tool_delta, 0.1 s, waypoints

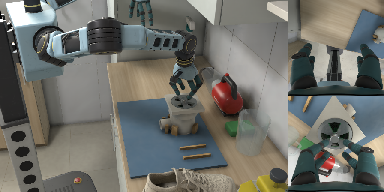R 159 617 1028, 12 98 17, -81 0 58, 32, tips 19 -24 131, 19 24 131, -19 24 131, -19 -24 131. L -15 444 1361, 0 100 0, 43 0 -90, 112, tips 19 66 131, 19 -66 131, -19 -66 131, -19 66 131. Camera 790, 0 53 85, 100 0 0

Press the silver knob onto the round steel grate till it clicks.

R530544454500499500501t500500500i500500501m500500500r500501500 L500500500500500500500
